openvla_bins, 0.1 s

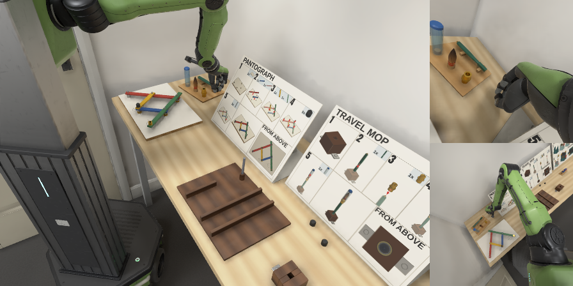R 9 -236 1319, 0 76 65, 56 -54 63, 7, tips 15 35 123, 24 58 125, 6 55 125, -11 43 56. Base. Camera 755, 0 -77 -64

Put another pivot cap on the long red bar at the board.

128 122 123 128 129 128 0 128 128 128 128 128 128 128 128 128 128 128 128 128 128 128
